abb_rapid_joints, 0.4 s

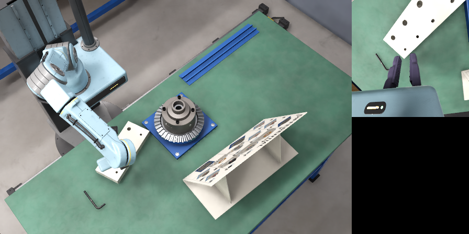R joints 32 45 38 79 -54 104 -10, 572 -94 131, -37 7 -93, 24 97 -2, 20. Torso joints 489. Base. Camera 1176 -290 1453, -39 30 -87, 66 75 -4
MoveAbsJ [31.8,45.3,38.2,79.2,-53.6,103.7,-10.4], vmax, fine, tool0;
g_MoveTo 19.8;
Set_torso [489.1];
Set_base [0.0,0.0,0.0];

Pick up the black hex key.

MoveAbsJ [31.7,51.7,31.9,68.5,-61.9,115.8,-30.5], vmax, fine, tool0;
